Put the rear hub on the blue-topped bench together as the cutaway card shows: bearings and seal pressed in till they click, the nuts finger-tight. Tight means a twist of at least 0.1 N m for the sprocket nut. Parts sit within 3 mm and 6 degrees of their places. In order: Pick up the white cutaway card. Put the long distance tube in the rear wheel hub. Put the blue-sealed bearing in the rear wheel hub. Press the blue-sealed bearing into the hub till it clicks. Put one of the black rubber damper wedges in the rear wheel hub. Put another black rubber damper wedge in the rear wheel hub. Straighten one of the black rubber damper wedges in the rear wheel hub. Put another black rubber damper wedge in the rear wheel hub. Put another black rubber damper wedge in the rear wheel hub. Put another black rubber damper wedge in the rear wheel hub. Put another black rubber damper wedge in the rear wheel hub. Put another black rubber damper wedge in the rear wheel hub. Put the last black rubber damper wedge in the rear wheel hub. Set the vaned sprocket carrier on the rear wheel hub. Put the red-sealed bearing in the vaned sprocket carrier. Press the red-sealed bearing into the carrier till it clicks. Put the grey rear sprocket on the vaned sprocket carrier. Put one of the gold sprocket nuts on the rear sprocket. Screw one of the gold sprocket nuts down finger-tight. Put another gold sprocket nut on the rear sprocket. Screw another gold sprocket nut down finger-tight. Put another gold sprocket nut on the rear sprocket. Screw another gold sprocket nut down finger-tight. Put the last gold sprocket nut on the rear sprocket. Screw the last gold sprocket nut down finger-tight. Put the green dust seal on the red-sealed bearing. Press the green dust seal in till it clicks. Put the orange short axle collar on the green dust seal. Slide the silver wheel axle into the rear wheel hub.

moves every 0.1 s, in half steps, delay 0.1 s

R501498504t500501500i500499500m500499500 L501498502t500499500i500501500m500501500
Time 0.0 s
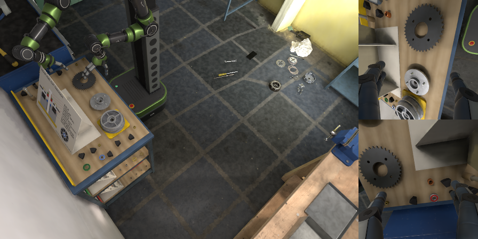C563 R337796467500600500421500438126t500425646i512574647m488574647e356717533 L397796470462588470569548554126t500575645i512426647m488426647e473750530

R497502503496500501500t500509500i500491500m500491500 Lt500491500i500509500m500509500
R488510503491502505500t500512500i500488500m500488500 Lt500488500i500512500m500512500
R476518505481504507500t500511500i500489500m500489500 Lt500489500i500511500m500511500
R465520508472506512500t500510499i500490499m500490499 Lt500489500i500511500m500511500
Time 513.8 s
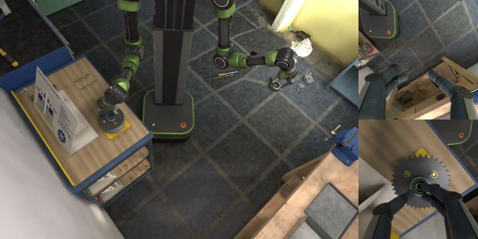C563 R427795402494600500600506502012t500485646i512514646m488514646e457758486 L660761440500600500600500498040t500529645i512472647m488472646e586756482

R487490520m500507500
R469488544498500499500
R447492569
R429498595496500499500
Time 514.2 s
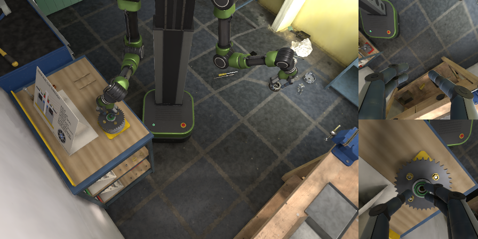C563 R425794405495600500600505502024t500479646i512520646m488520647e457758489 L660761440500600500600500498040t500529645i512472647m488472646e586756482

R415500613496502499500
R409500621494502500500
R403498619494502500500
R395500613494502500500
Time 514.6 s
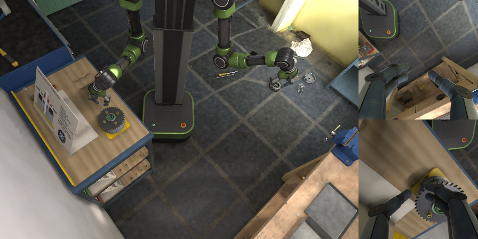C563 R409794426496600496600504501026t500478646i512521646m488521647e464757506 L660761440500600500600500498040t500529645i512472647m488472646e586756482

R386500605496502499500
R377500595496502499500
R369500582494500500500
R362500572
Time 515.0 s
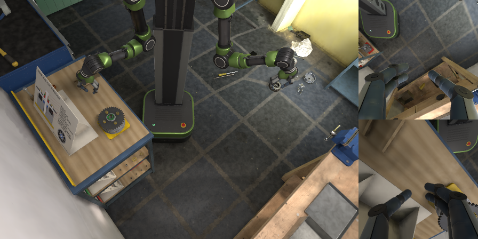C563 R392794442498600493600502500026t500478646i512521646m488521647e470757505 L660761440500600500600500498040t500529645i512472647m488472646e586756482

R356500563494502502500
R351500554494502502500
R349500547494502500500
R348500543496502499500
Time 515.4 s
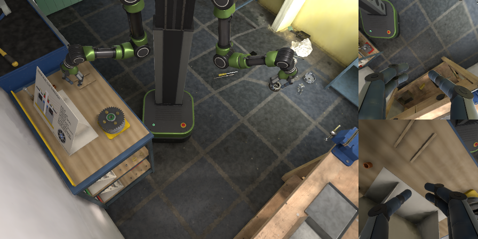C563 R367794453498599489600502499026t500478646i512521646m488521647e462758494 L660761440500600500600500498040t500529645i512472647m488472646e586756482

R347500541496502499500
R351512540496502499500
R359532538494500502500
R384560533496500501500
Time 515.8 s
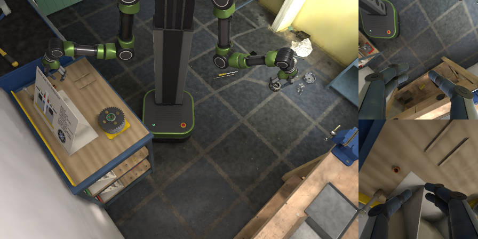C563 R341795460500599486600500498026t500478646i512521646m488521647e441757488 L660761440500600500600500498040t500529645i512472647m488472646e586756482

R419586523496502501500
R456592512496502501500
R483578505
R497552503
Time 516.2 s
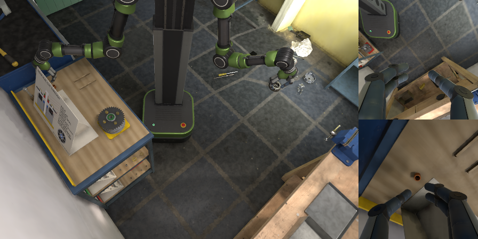C563 R324808465500599483600499498026t500478646i512521646m488521647e427753487 L659761440500600500600500498040t500529645i512472647m488472646e586756482

hold
R500508500
hold
hold
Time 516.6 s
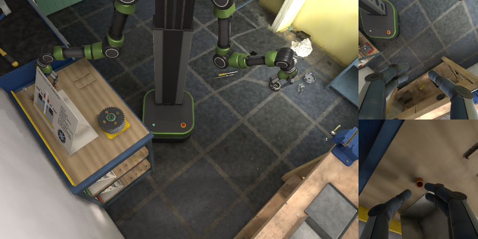C563 R324814465499598483600500498026t500478646i512521646m488521647e426753487 L660761440500600500600500498040t500529645i512472647m488472646e586756482

hold
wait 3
R502510501
R504524501
R504534501499500498500
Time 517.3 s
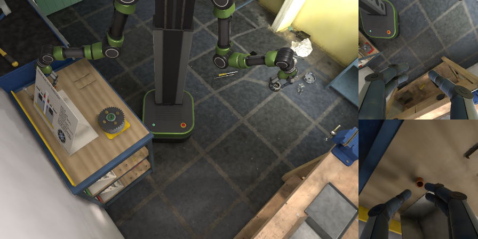C563 R324815465499598483600500498026t500478646i512521646m488521647e426753487 L660761440500600500600500498040t500529645i512472647m488472646e586756482

R502534501
R501532502
R501528504
R502518501
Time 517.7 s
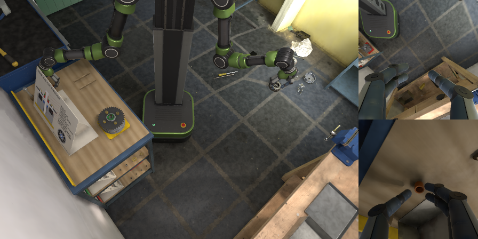C563 R324821464500598483600499498026t500478646i512521646m488521647e426753487 L660761440500600500600500498040t500529645i512472647m488472646e586756482

R502508501
hold
hold
Rt500505500i500496500m500496500
Rm500495500
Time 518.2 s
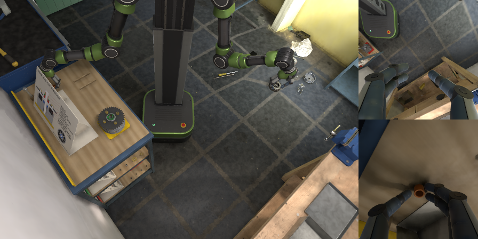C563 R324823464500598483600499498026t500478646i512521646m488521647e425753487 L660761440500600500600500498040t500529645i512472647m488472646e586756482

Rt500505500i500495500m500495500
Rt500505500i500495500m500495500
Rt500505500i500495500m500495500
Rt500501500i500501500m500494500
